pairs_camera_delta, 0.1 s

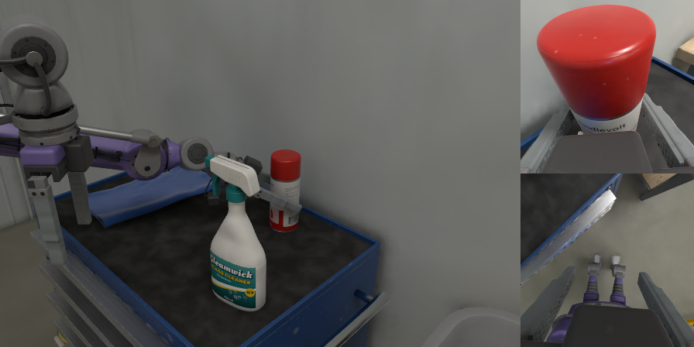R -248 79 607, 0 89 45, 0 45 -89, 80. L 68 52 1023, 86 38 34, 15 45 -88, 78. Camera 581, 0 -89 -45

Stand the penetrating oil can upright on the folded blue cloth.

R: position x=+0 y=+0 z=+0 | L: grip=-40
